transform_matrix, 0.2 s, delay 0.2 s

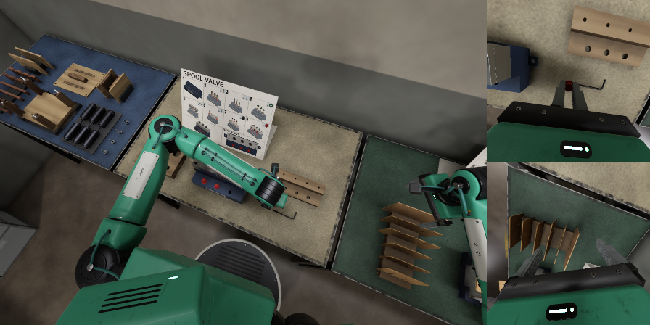R 502 -518 233, 0 0 -100, 92 39 0, 110. L 426 -89 88, 15 -2 -99, -9 -100 0, 15. Base. Camera 209 -113 942, 36 18 -92, 31 -95 -7
right matrix: -0.386 0.922 -0.001 0.502 0.922 0.386 0.001 -0.518 0.001 -0.001 -1.000 0.233; gripper: 0.110
left matrix: 0.984 -0.094 0.152 0.426 -0.092 -0.996 -0.016 -0.089 0.153 0.002 -0.988 0.088; gripper: 0.015
base: 0.000 0.000 0.000

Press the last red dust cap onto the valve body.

right matrix: -0.386 0.923 -0.001 0.501 0.923 0.386 0.000 -0.518 0.000 -0.001 -1.000 0.232
left matrix: 0.983 -0.102 0.151 0.404 -0.101 -0.995 -0.017 0.008 0.152 0.002 -0.988 0.105; gripper: 0.000
